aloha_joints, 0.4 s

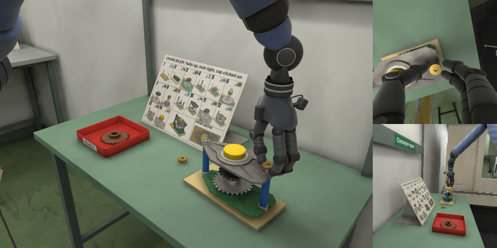R joints 16 144 -74 116 -29 29 -117, 158 -870 157, 0 0 -100, -90 -43 0, 32, tips 0 -28 176, 15 27 178, -15 27 178. Torso joints 588. Base. Camera -477 -731 562, 90 8 -44, 9 -100 0
[0.281, 2.510, -1.295, 2.018, -0.511, 0.512, -2.046, 0.21, 0.000, -0.028, 0.176, 0.015, 0.027, 0.178, -0.015, 0.027, 0.178, 0.588, 0.000, 0.000, 0.000]

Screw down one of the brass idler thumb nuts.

[0.193, 2.535, -1.327, 2.026, -0.378, 0.525, -2.675, 0.21, 0.000, -0.027, 0.176, 0.015, 0.026, 0.178, -0.015, 0.026, 0.178, 0.588, 0.000, 0.000, 0.000]
